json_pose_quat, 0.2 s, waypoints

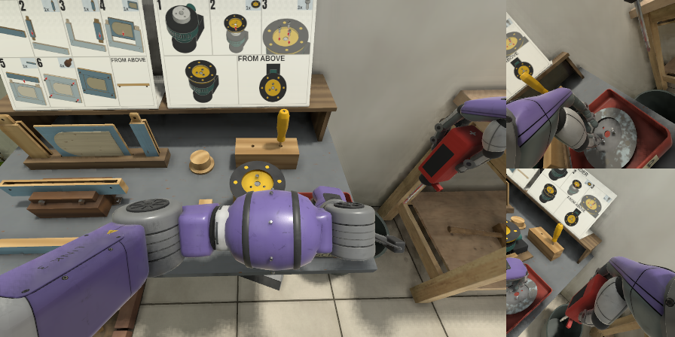R 415 -348 268, 0 0 -100, 98 21 0, 35, tips 15 21 124, 22 71 125, 4 72 125, -12 63 121. L 396 -171 62, 7 -1 -100, -99 16 -7, 11, tips 15 -34 125, 24 -60 126, 6 -60 126, -10 -40 66. Base. Head 0 50. Camera 140 0 562, 64 0 -77, 0 -100 0
{"right": {"position": [0.415, -0.348, 0.268], "rotation": [0.001, 0.628, 0.778, -0.001], "gripper": 0.035, "thumb": [0.015, 0.021, 0.124], "index": [0.022, 0.071, 0.125], "middle": [0.004, 0.072, 0.125], "ring": [-0.012, 0.063, 0.121]}, "left": {"position": [0.396, -0.171, 0.062], "rotation": [0.023, -0.649, 0.760, -0.024], "gripper": 0.011, "thumb": [0.015, -0.034, 0.125], "index": [0.024, -0.060, 0.126], "middle": [0.006, -0.060, 0.126], "ring": [-0.010, -0.040, 0.066]}, "base": [0.000, 0.000, 0.000], "head": [0.001, 0.880]}

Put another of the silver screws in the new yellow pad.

{"right": {"position": [0.415, -0.348, 0.269], "rotation": [0.001, 0.632, 0.775, -0.002], "gripper": 0.021, "thumb": [0.020, 0.063, 0.107], "index": [0.020, 0.045, 0.116], "middle": [0.005, 0.056, 0.119], "ring": [-0.012, 0.062, 0.121]}, "left": {"position": [0.395, -0.170, 0.043], "rotation": [0.022, -0.648, 0.761, -0.026]}}
